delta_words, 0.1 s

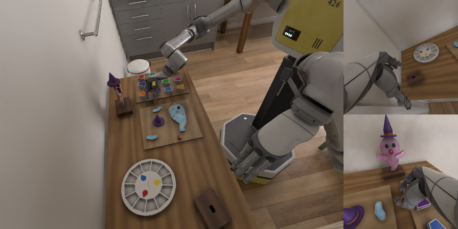R -149 643 651, -20 82 -54, -94 0 35, 10, tips 15 32 134, 17 69 135, 7 47 80, -11 43 71. L 181 412 192, 0 100 0, 85 0 52, 104, tips 9 10 133, 25 -112 135, 6 -113 135, -11 -113 131. Camera 689, -5 77 63, 100 7 0

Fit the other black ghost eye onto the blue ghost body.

R right 1 down 5 near 1 tipaway 0 close 1t500500500i500500500m500500500r500500500 L right 0 tipaway 0
